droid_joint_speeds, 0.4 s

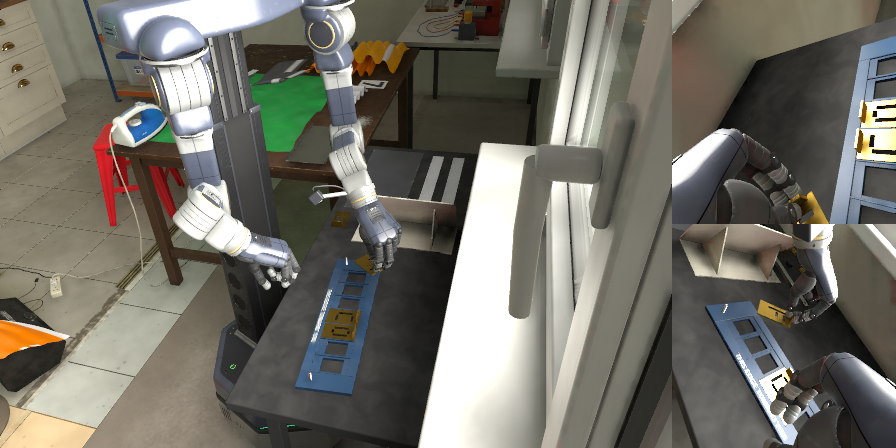R joints 21 -4 15 117 42 -111 -79, 306 -237 851, 0 1 -100, 50 87 0, 20, tips 15 29 124, 23 64 126, 6 65 125, -10 40 66, -21 39 59. L joints 22 5 -68 101 -16 -69 30, 401 -21 805, 5 2 -100, -95 30 -4, 0, tips 15 -40 125, 24 -54 125, 6 -53 126, -10 -42 57, -22 -41 51. Torso joints 599. Base. Camera 1010 -740 1579, -58 57 -57, 73 67 -7

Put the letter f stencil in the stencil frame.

[0.00, 0.00, 0.00, 0.00, 0.00, 0.00, 0.00, 0.79, 0.000, 0.000, 0.000, 0.000, 0.000, 0.000, 0.000, 0.000, 0.000, 0.000, 0.000, 0.000, 0.000, 0.000, 0.000, -0.70, 0.21, -0.01, -0.25, -0.59, -0.95, 1.86, 1.00, 0.000, 0.000, 0.000, 0.000, 0.000, 0.000, 0.000, 0.000, 0.000, 0.000, 0.000, 0.000, 0.000, 0.000, 0.000, 0.000, 0.000, 0.000, 0.000]
